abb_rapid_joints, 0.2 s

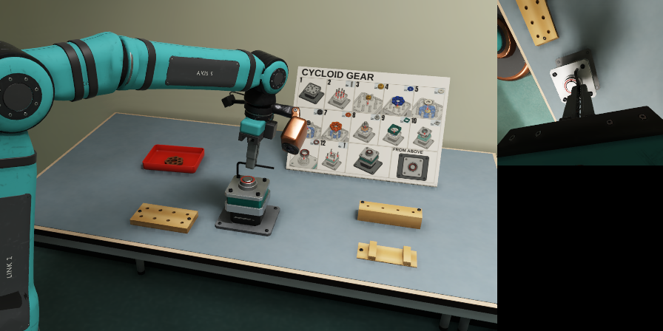R joints 39 8 98 3 81 61, 564 -397 150, -7 12 -99, 98 -18 -9, 4. Camera -499 -557 749, 86 14 -49, 15 -99 -1
MoveAbsJ [39.4,7.9,98.0,3.2,81.4,60.7], vmax, fine, tool0;
g_MoveTo 4.0;

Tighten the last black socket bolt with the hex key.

MoveAbsJ [38.6,8.8,96.9,2.4,81.7,53.2], vmax, fine, tool0;
g_MoveTo 0.5;
